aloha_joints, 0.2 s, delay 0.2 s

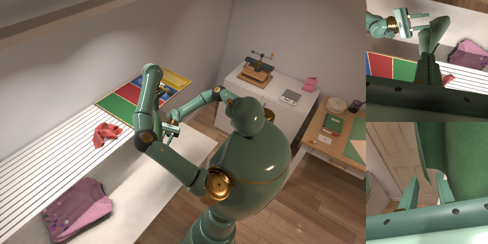R joints 84 24 -122 74 -1 71 33, 427 18 1209, -31 95 -10, 95 31 0, 32. L joints 111 14 -75 70 161 -141 -65, 460 52 1472, -1 -10 -99, 4 99 -10, 1. Torso joints 561. Base. Camera -125 765 2302, 36 -61 -70, -81 -58 8
[1.935, 0.243, -1.315, 1.230, 2.806, -2.454, -1.126, 0.01, 1.471, 0.411, -2.128, 1.287, -0.009, 1.232, 0.582, 0.29, 0.561, 0.000, 0.000, 0.000]

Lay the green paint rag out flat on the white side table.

[1.929, 0.244, -1.313, 1.235, 2.799, -2.450, -1.127, 0.01, 1.465, 0.374, -2.139, 1.290, 0.036, 1.191, 0.572, 0.29, 0.563, 0.000, 0.000, 0.000]
